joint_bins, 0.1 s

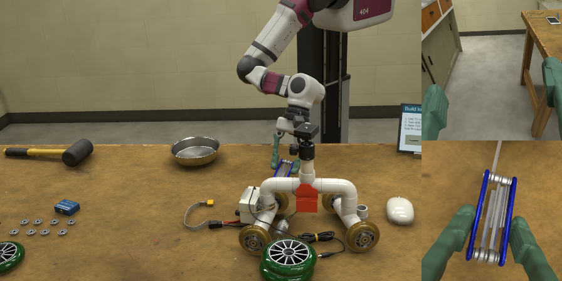R joints -20 44 115 11 -85 67, 279 -533 58, 16 -49 -86, -83 -54 15, 36. L joints 1 62 51 -33 76 -92, 436 474 228, 71 -68 -22, -64 -74 21, 100. Torso joints 796. Camera 1127 -1280 669, -77 48 -42, 56 82 -9

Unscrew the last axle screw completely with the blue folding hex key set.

138 117 120 112 115 113 1 128 128 128 128 128 128 255 128
